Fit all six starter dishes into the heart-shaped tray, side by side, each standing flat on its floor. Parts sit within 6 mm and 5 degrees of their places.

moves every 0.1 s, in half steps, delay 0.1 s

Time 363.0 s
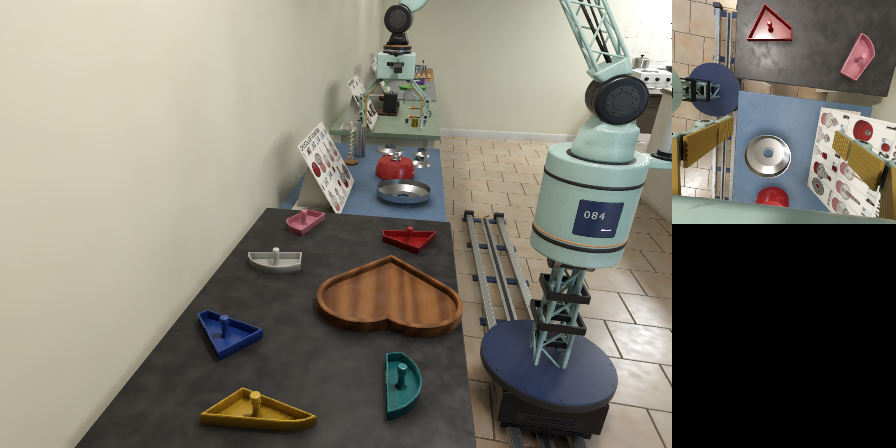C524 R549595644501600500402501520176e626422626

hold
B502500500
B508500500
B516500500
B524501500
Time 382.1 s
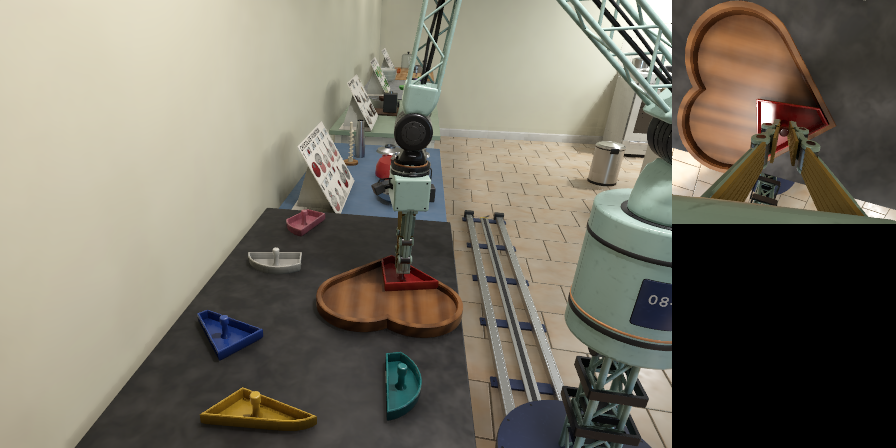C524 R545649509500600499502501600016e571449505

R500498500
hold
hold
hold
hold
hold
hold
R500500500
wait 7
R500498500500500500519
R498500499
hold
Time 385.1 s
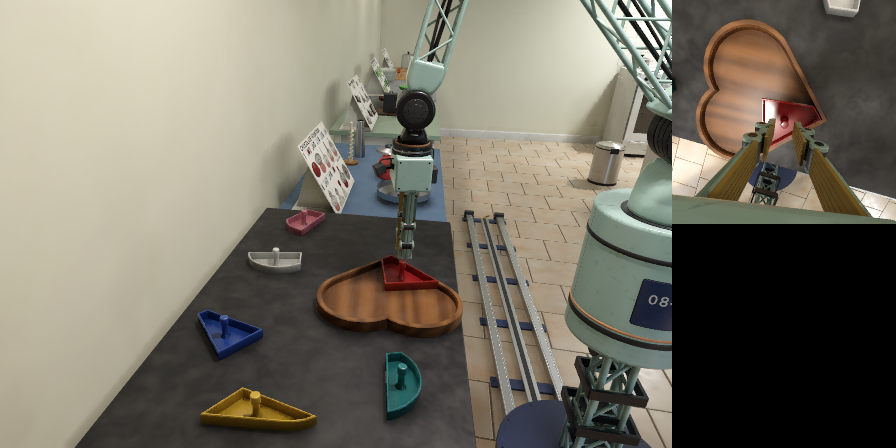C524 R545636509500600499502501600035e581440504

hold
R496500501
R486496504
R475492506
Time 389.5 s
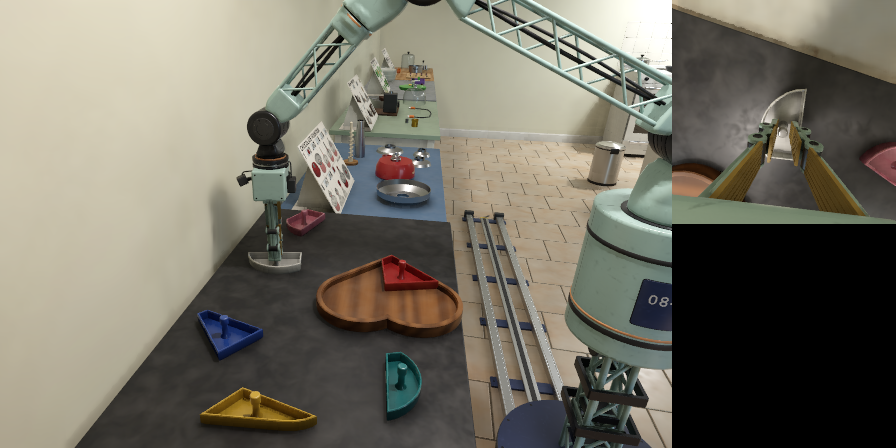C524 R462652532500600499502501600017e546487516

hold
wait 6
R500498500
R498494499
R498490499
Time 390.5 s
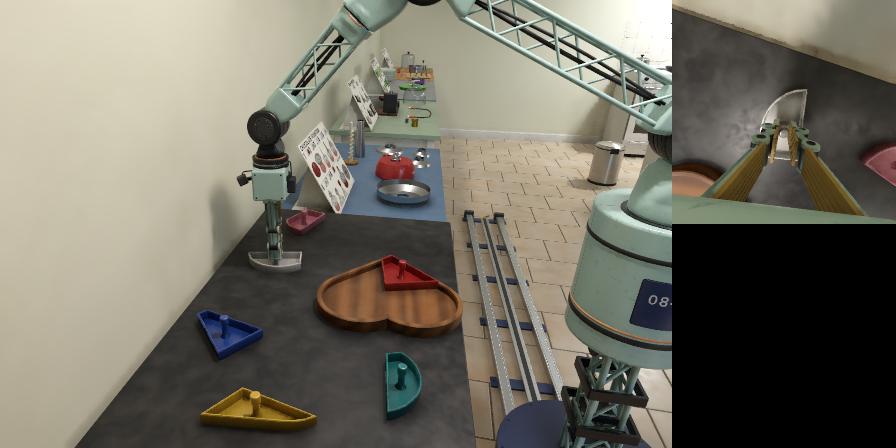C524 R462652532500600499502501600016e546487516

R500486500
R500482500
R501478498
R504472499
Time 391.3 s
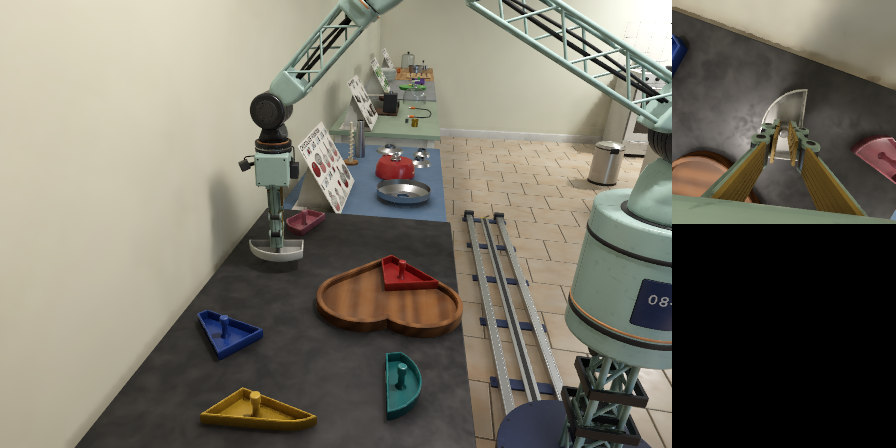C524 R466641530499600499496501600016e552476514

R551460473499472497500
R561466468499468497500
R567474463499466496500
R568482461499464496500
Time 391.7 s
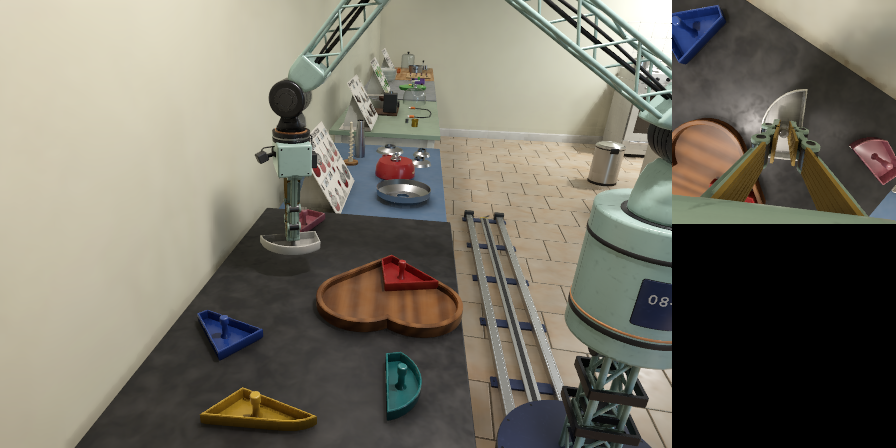C524 R478633523498600499472500596016e560463510

R568486461499464496500
R569488462499466496500
R570488460499466496500
R569490462499464496500
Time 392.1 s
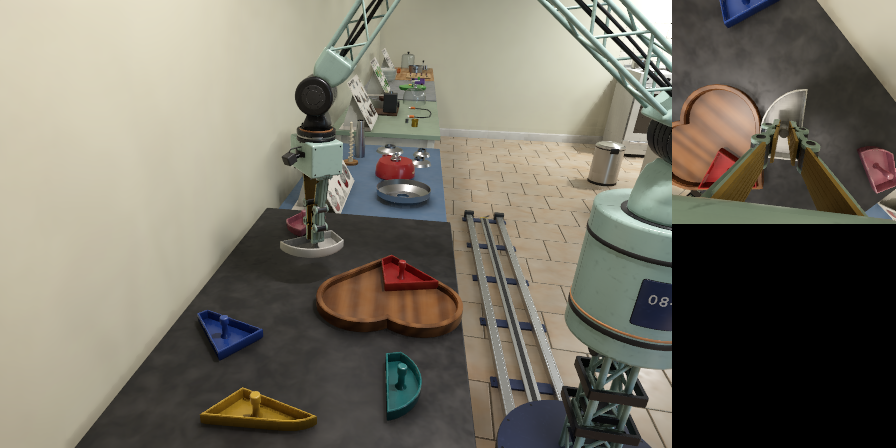C524 R493631515499600500447500585016e567454505

R569494464499464496500
R567496463499466496500
R568496461499466496500
R569494462499464496500
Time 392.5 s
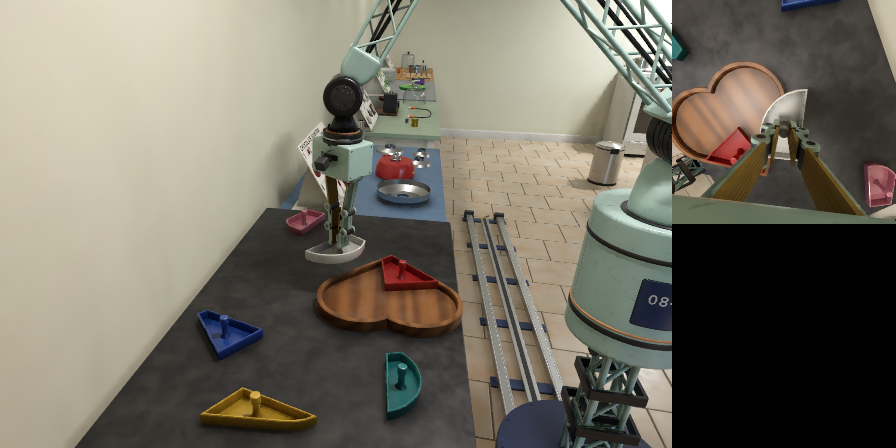C524 R509630506499600500426500567016e574446499

R569494464499464497500
R566496465499466497500
R565500469499466496500
R568502468497466495500
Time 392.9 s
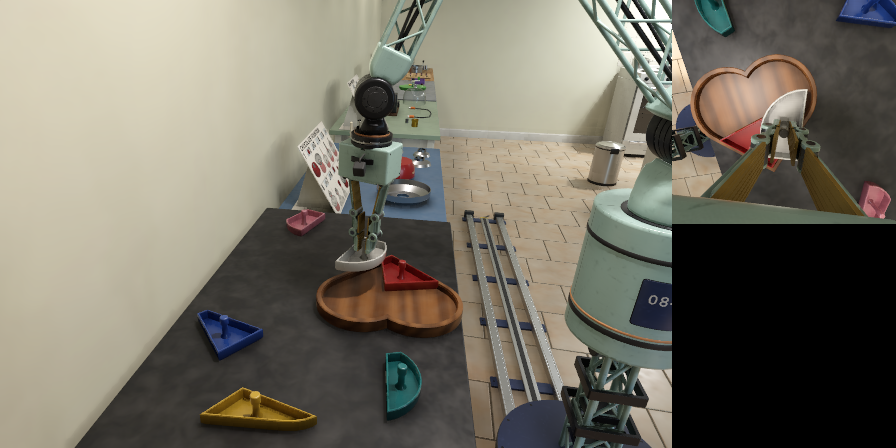C524 R523629498499600500411499545016e579440495

R566502465497466495500
R569500464499464497500
R569500464499464497500
R570504466499466497500
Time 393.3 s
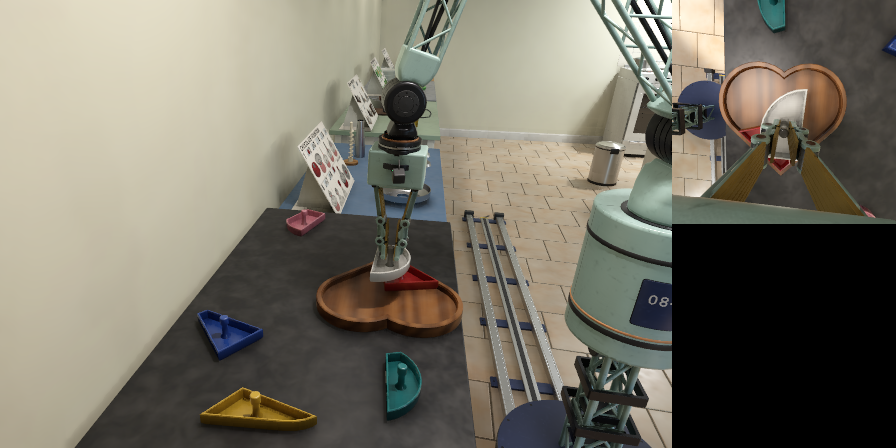C524 R538630490499600500402500518016e584436490

R568508466499466496500
R566512467499468496500
R563514470499474497500
R554518476499484497500
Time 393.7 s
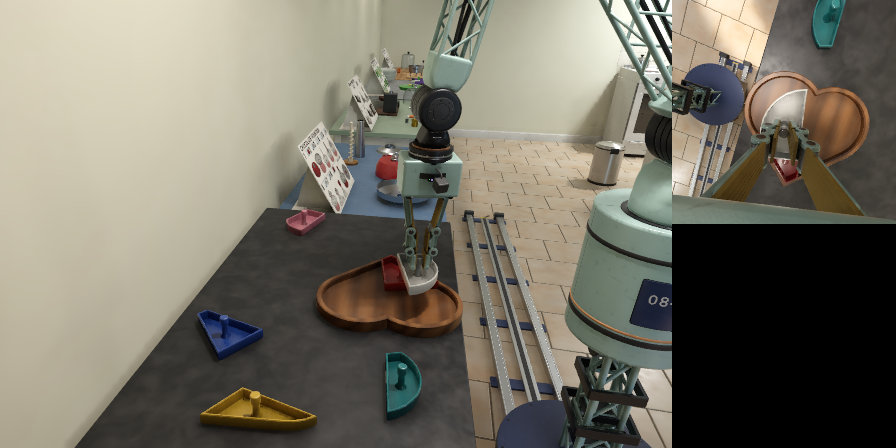C524 R553633483500600500400500494016e586435484

R545524479
R530530485
R518530491
R508524496
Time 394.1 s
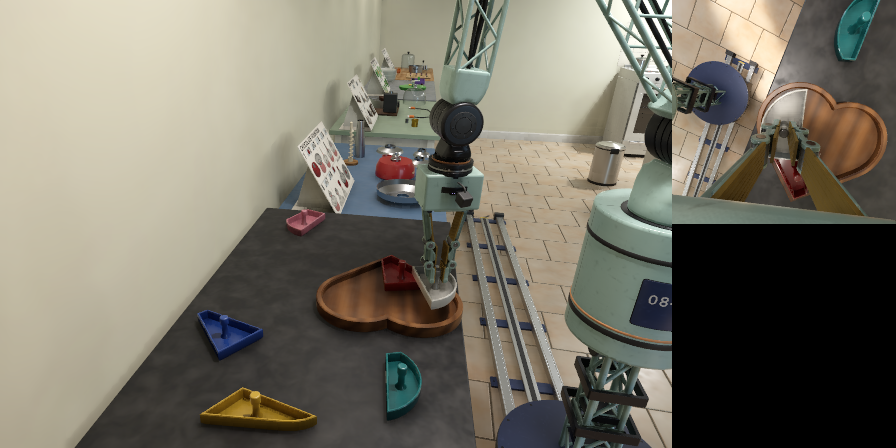C524 R560639479501600500400501492016e582438481

R502518501
R499510502
hold
hold
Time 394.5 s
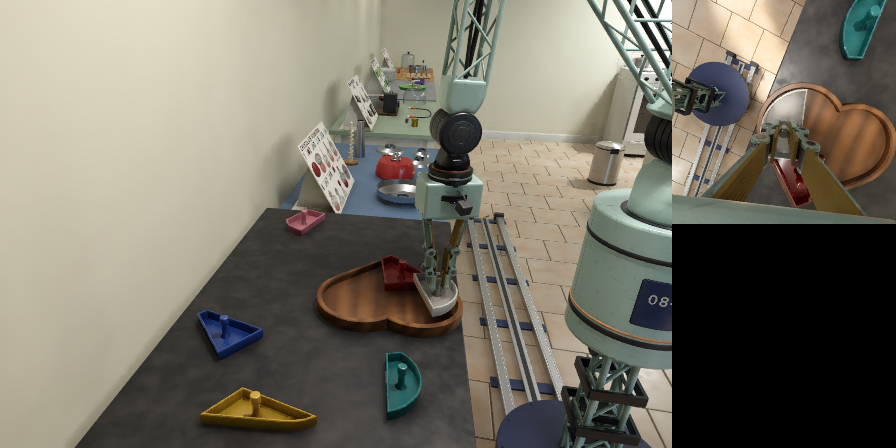C524 R560642480501600500400501492016e579441481

hold
R501498498
R503498499
R503500499
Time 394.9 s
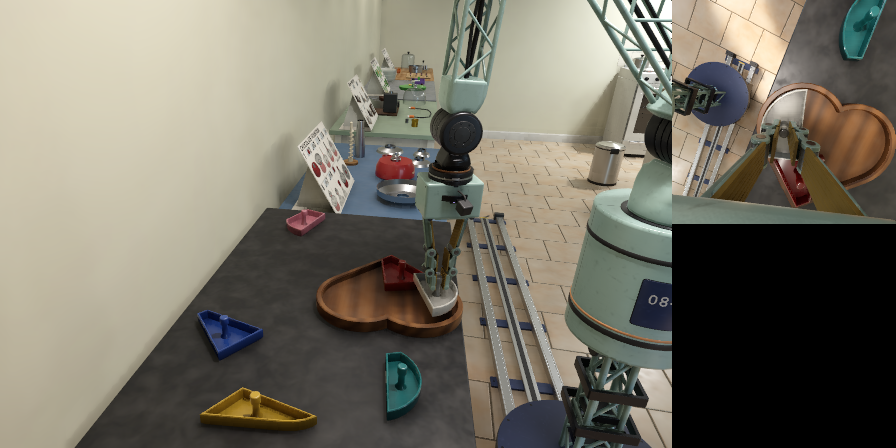C524 R561642479501600500400501492016e580441481

R501502498
R501504498
R500506500
R500508500
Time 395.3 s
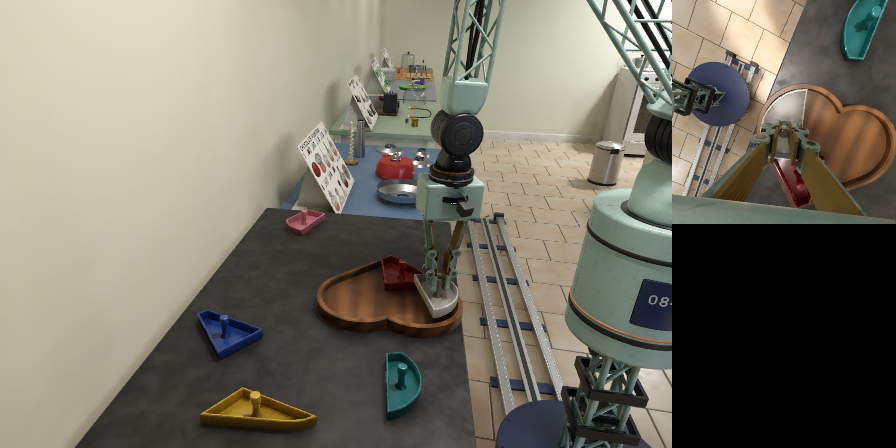C524 R561643479501600500400501492016e579442480

R502510501
R502510501
R500508500
R500508500
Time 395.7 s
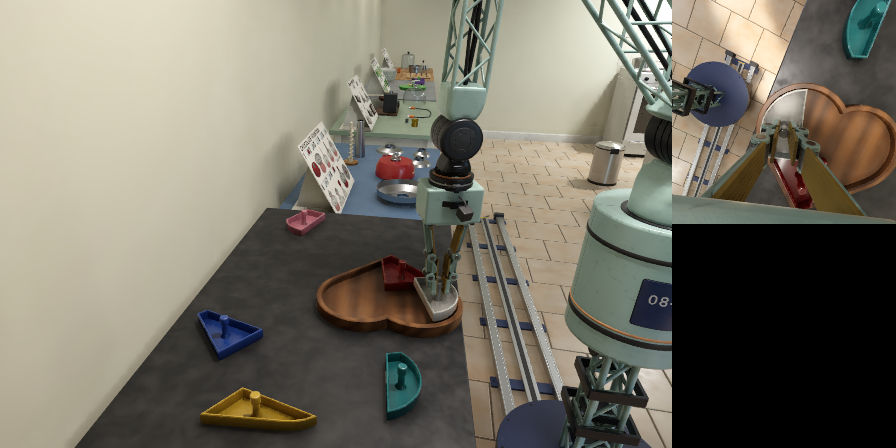C524 R561645479501600500400501492016e576444480

R500508500
R498508499
R500508500
R500508500
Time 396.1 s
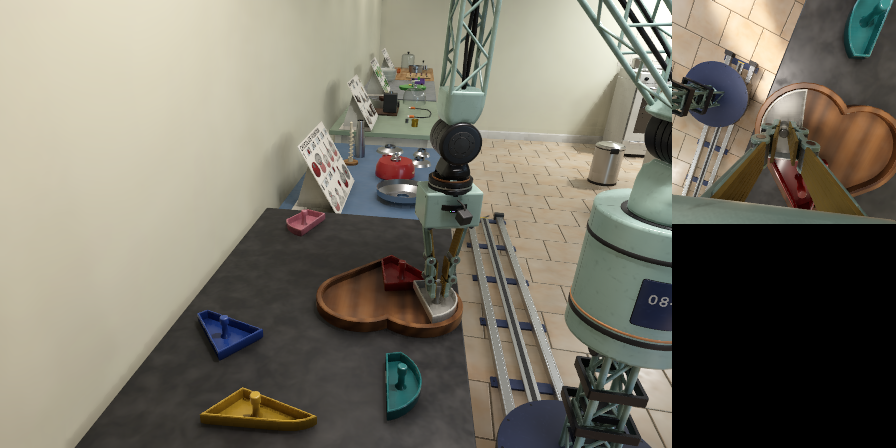C524 R561647479501600500400501492016e575445480

R500506500
R501504498
R500498500
R500496500
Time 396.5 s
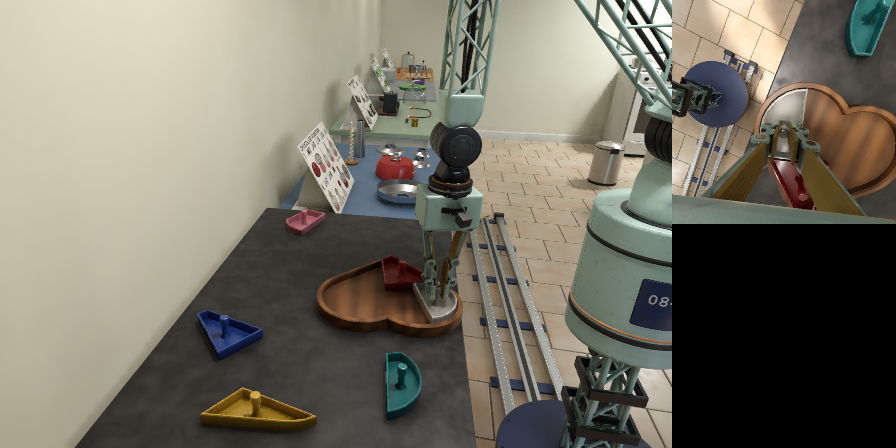C524 R561648479501600500400501492016e574446480

hold
hold
hold
hold
hold
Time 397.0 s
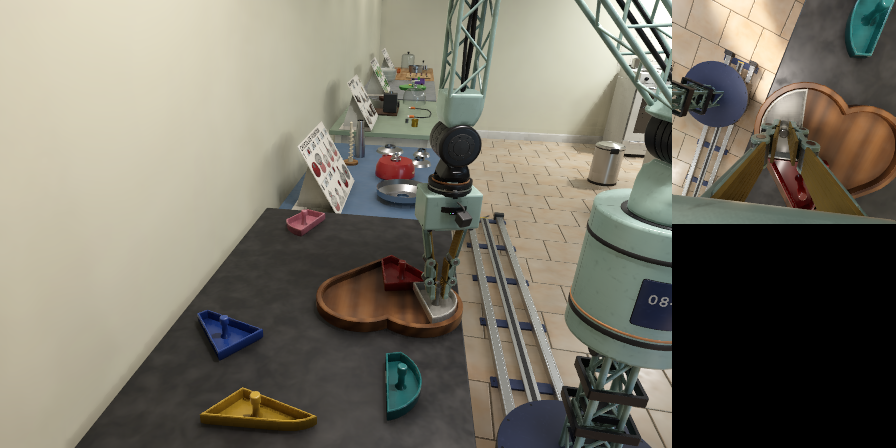C524 R561648479501600500400501492016e574446480

R500500500
R499500502500498500500
R499500502
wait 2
R500500500
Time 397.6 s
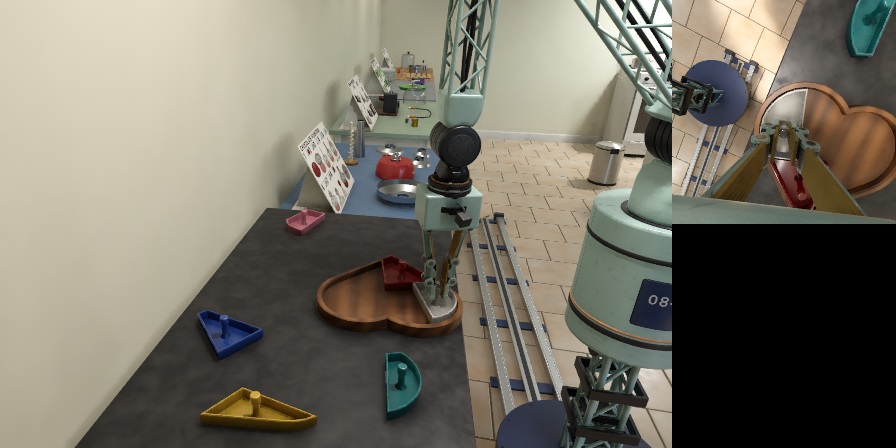C524 R561648479501600500400501491016e574446480

hold
R500500500
hold
R500502500
R500504500
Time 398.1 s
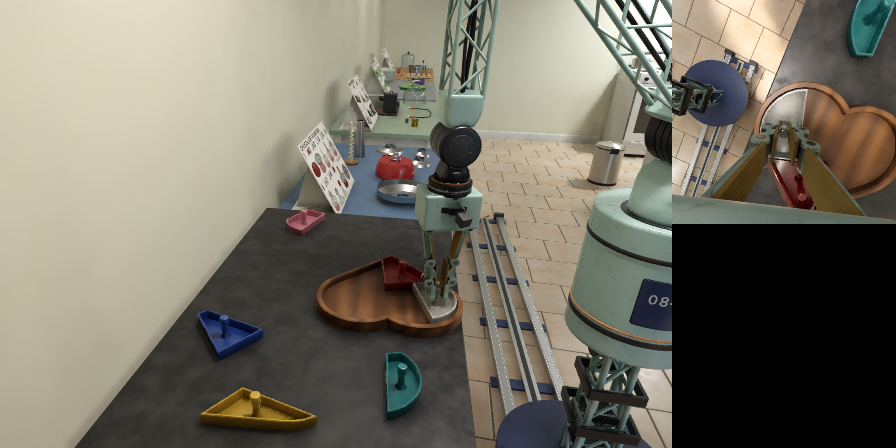C524 R561648479501600500400501491016e573446480

hold
hold
R500498500
hold
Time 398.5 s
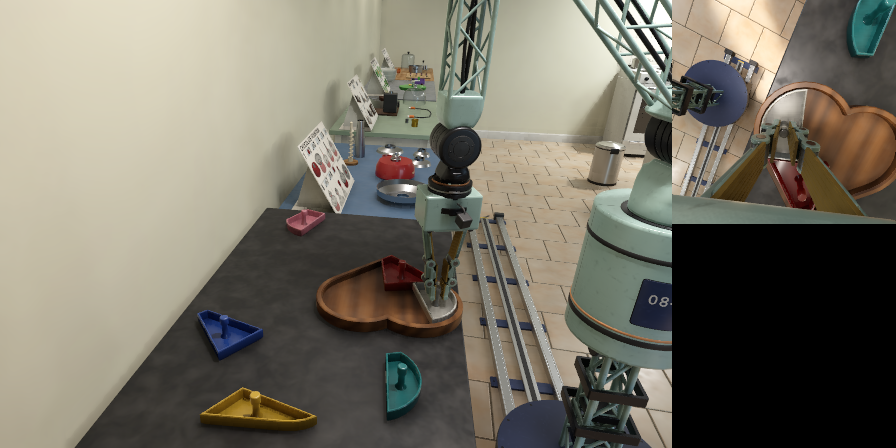C524 R561648479501600500400501491016e573447480

hold
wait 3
R501500503
R503500503
hold
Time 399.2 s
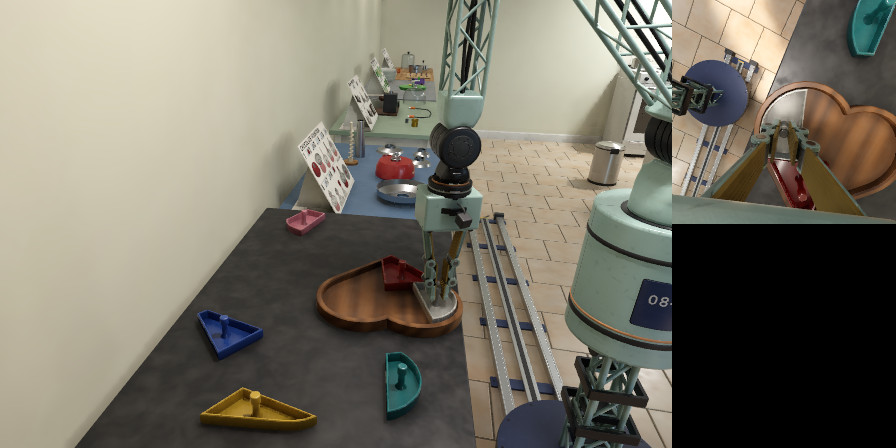C524 R561649480501600500400501491016e573447480

hold
R499500502500502500500
hold
hold
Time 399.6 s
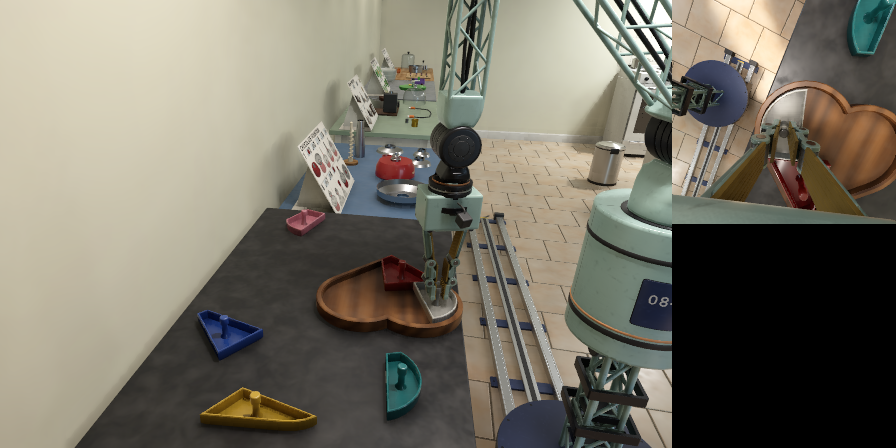C524 R561649480501600500400501492016e573447481

hold
R500500500500500500519
hold
hold
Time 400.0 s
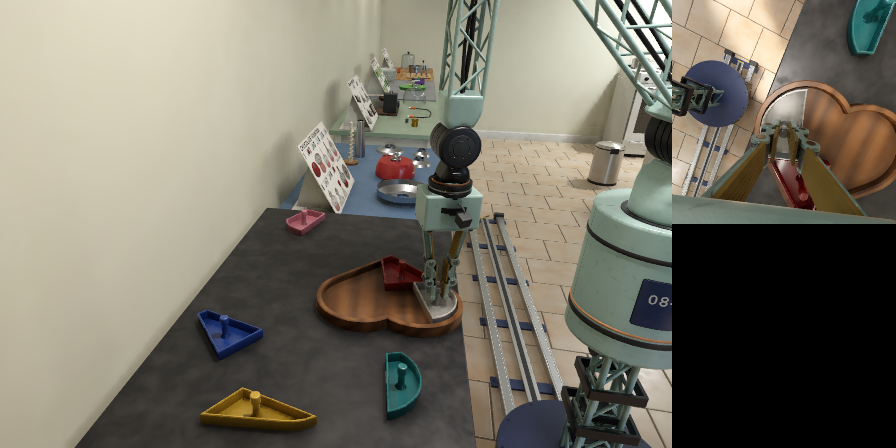C524 R561649480501600500400501492020e573447481

hold
hold
hold
R501496498
R503490499
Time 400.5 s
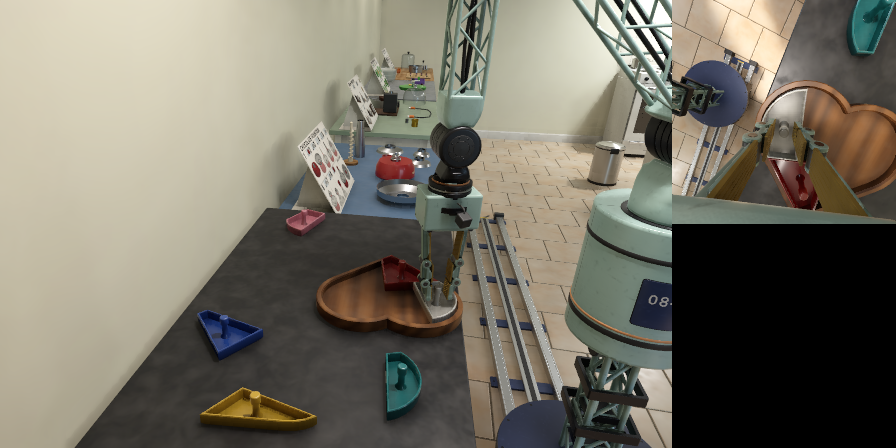C524 R561648480501600500400501492035e574446481

R503478499
R501466498
R502462501
R501462503
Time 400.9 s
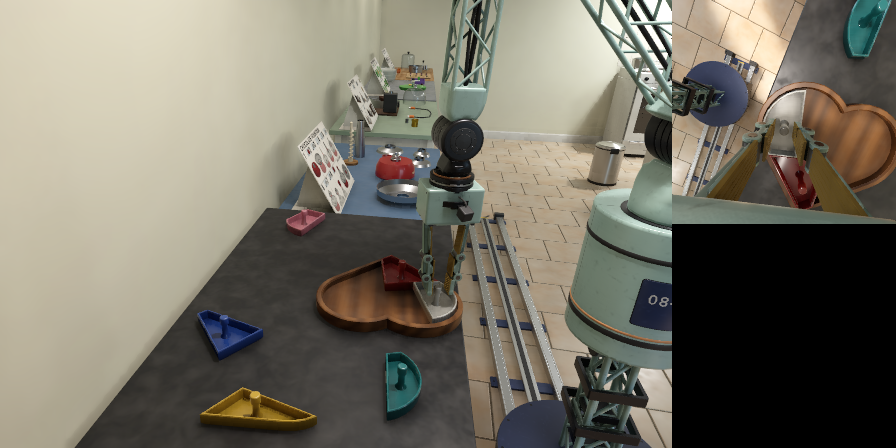C524 R561643480501600500400501492035e580440481

R501470503
R500480500
R500492500
R500496500
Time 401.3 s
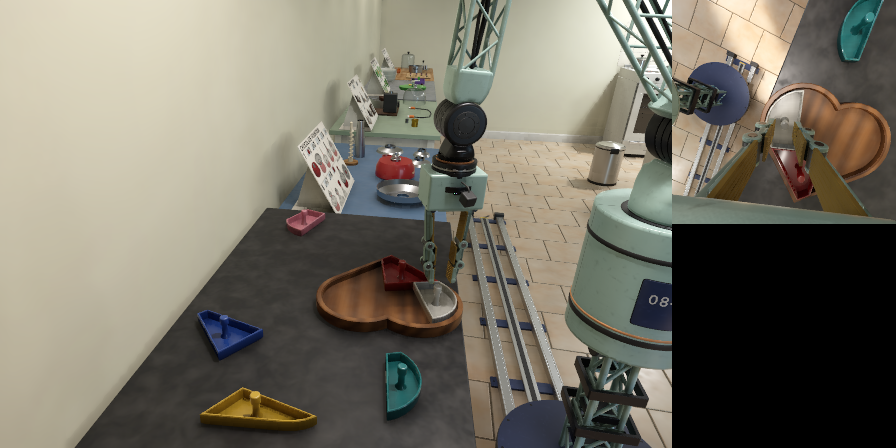C524 R561637480501600500400501492035e584436481

hold
R500500500
hold
R497500503
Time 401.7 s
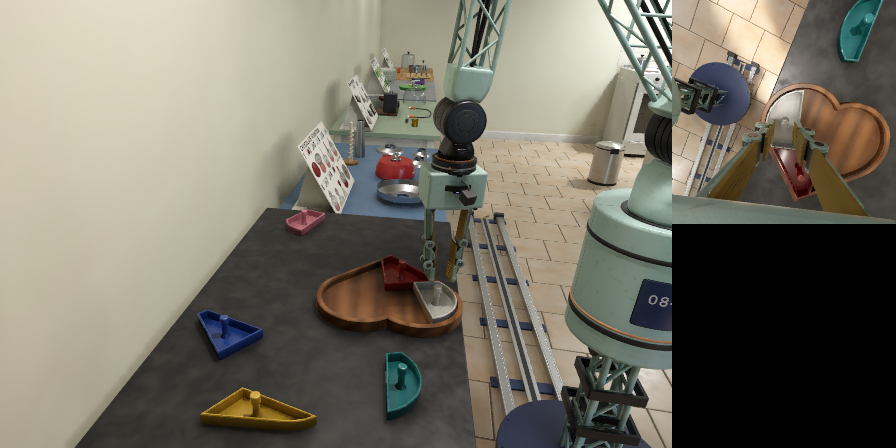C524 R562637480501600500400501492035e584436481

R492496512
R484494522
R477494530
R470492539
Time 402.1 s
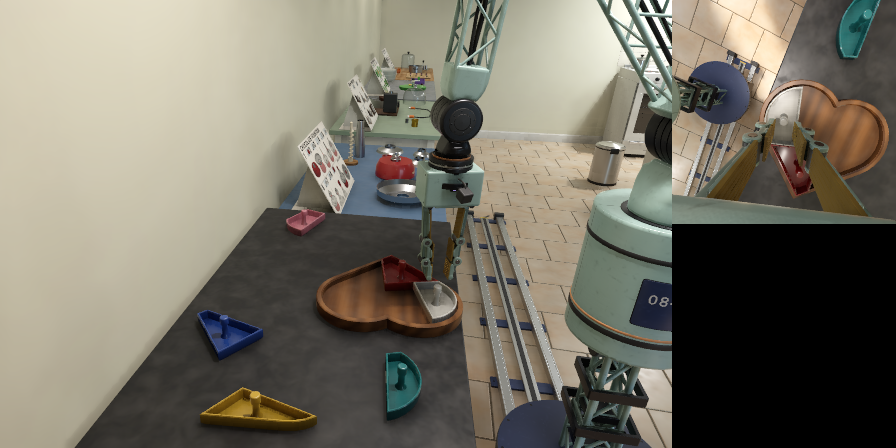C524 R560636483501600500400501492035e585436484

R465490548
R458490558
R450492568
R446494573
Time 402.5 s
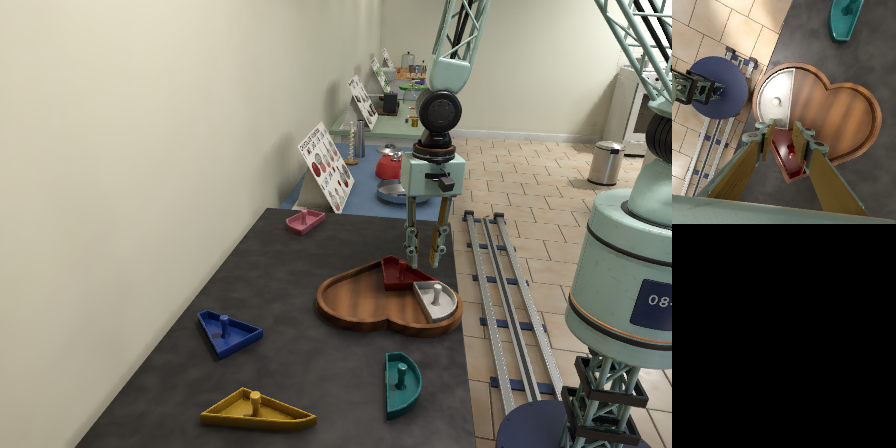C524 R551634495502600499400502492035e584436495

R446498575
R443500576503500503505
R443498578
R443496578
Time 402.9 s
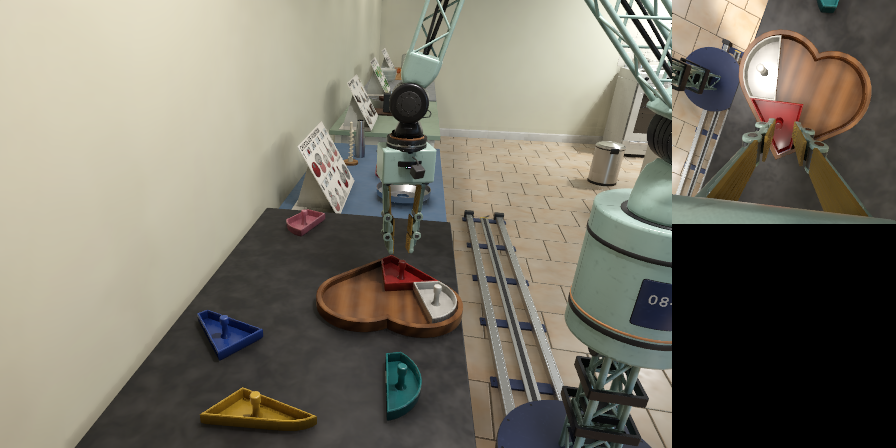C524 R538633511502600499400502492039e582439507

R443498576504500501497
R443496576
R443494576
R443496578
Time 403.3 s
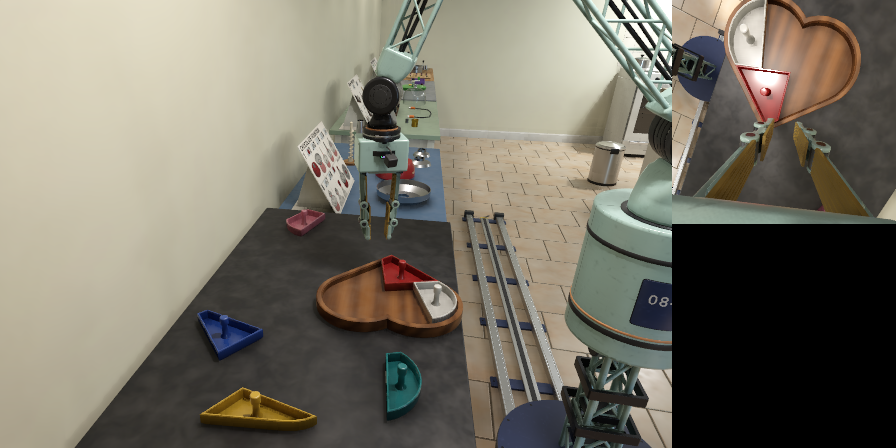C524 R526632528502600499400502492037e579444517

R441502582
R441506582
R440504581
R443504578503500503505
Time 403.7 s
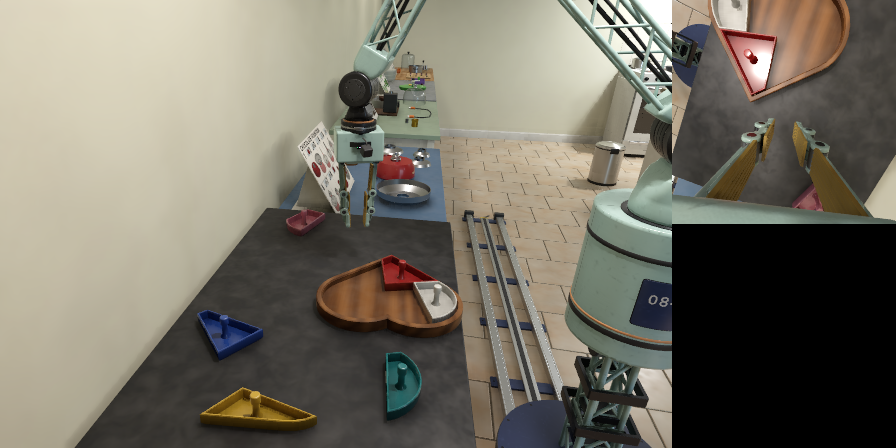C524 R513632546502600499400502492037e575451527

R446504579
R446502579503500503503
R445500579
R447502577
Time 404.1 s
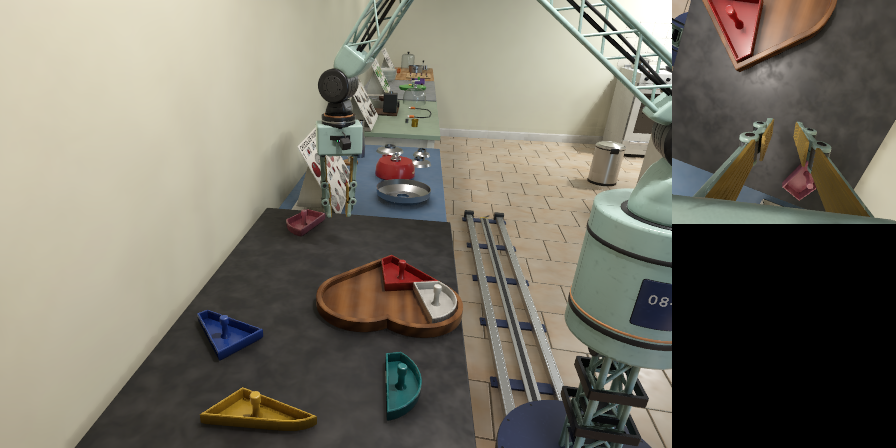C524 R501632564502600499400502492042e571459537

R450502580
R450504580
R446506579
R448508569
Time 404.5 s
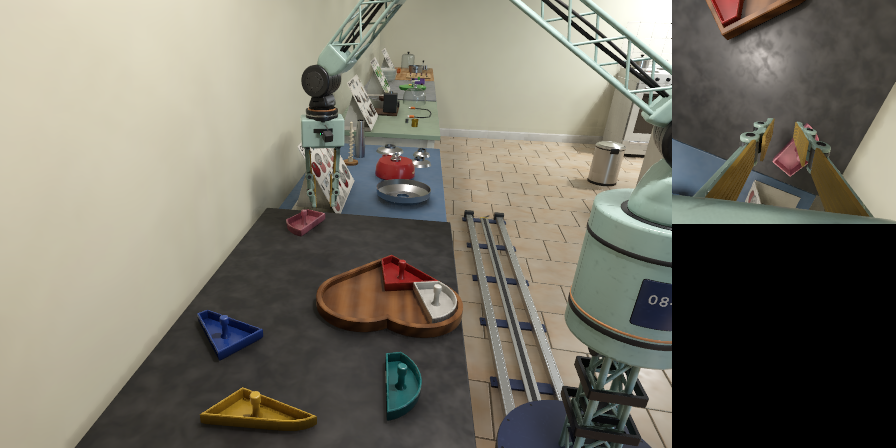C524 R489632582502600499400502492040e567469547

R455510559
R463512549503500503504
R470514541
R475512532
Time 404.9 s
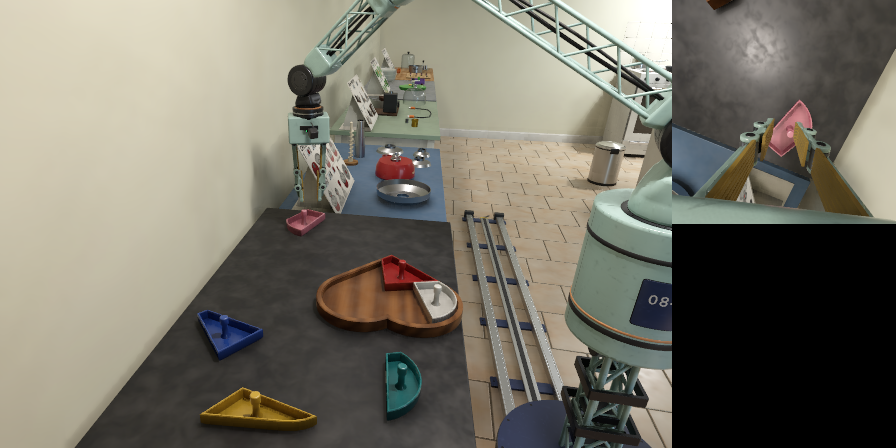C524 R480634594503600499400502492040e563480553

R482508522
R489506513503500503497
R494504504
hold
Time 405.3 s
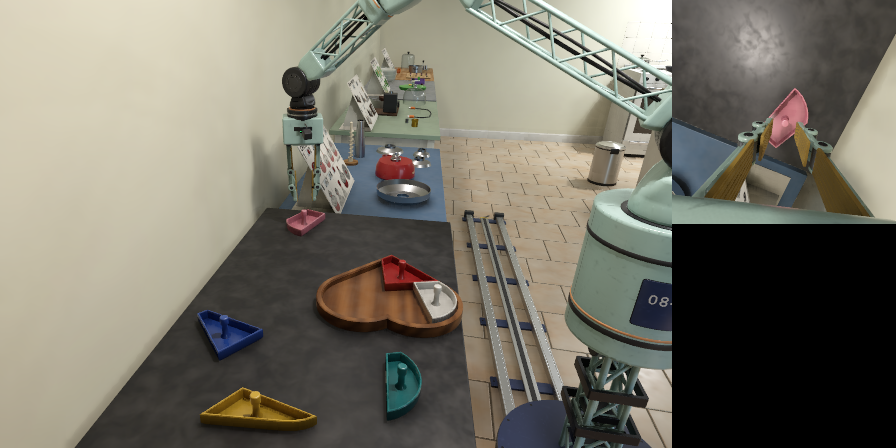C524 R477636599502600500400502492044e562483555

hold
hold
hold
hold
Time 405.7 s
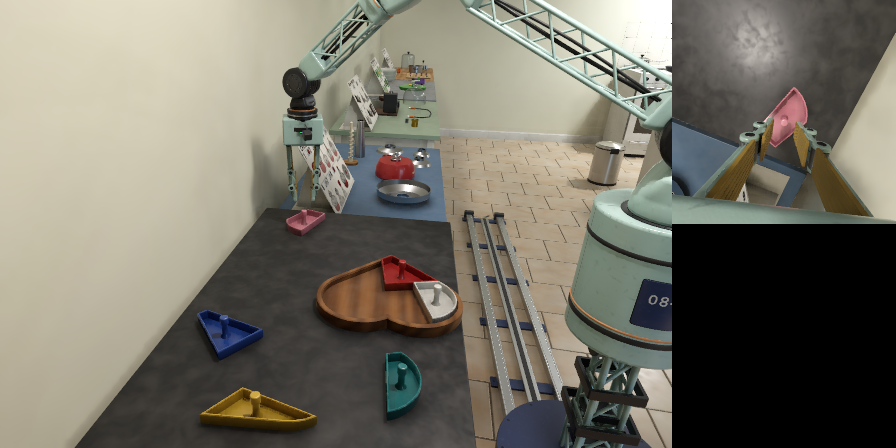C524 R477636598501600500400501492041e562482554

R500510500
R501522498500500500497
R501538498
R501544498500500500495
R501546498
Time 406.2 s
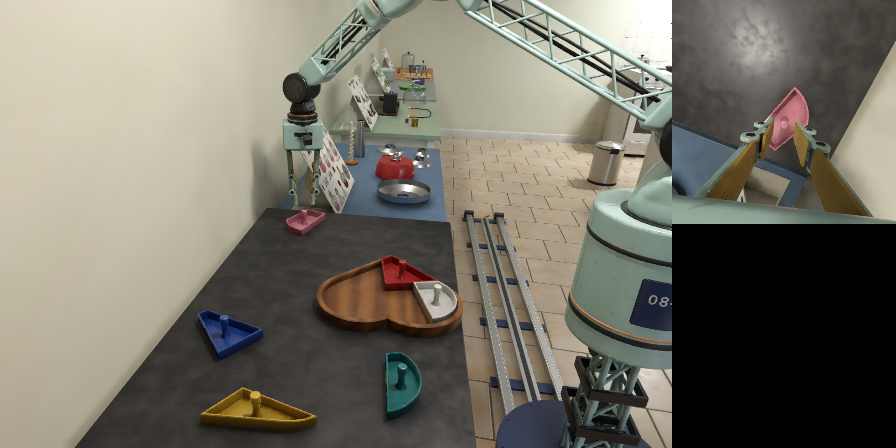C524 R477642598501600500400501492037e560486555

R501544498
R500536500
R499528502
R499516502
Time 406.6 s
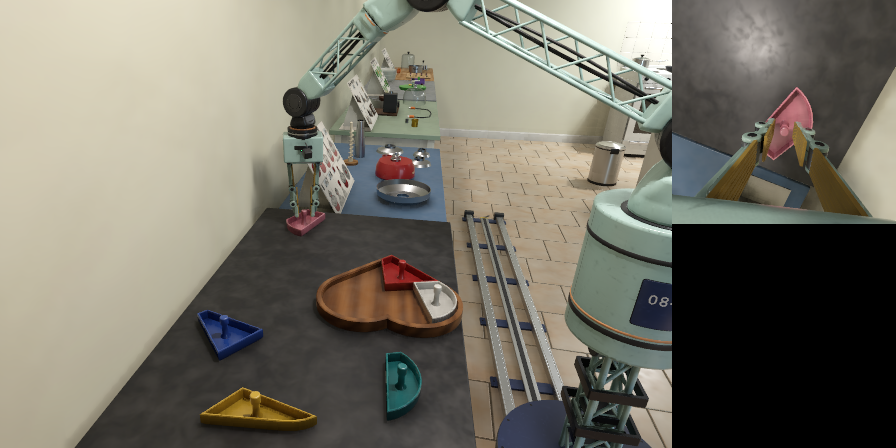C524 R477651598502600500400502492036e557492556

R499504502499500502503
R502498501499500502503
R502498501500500500463
hold
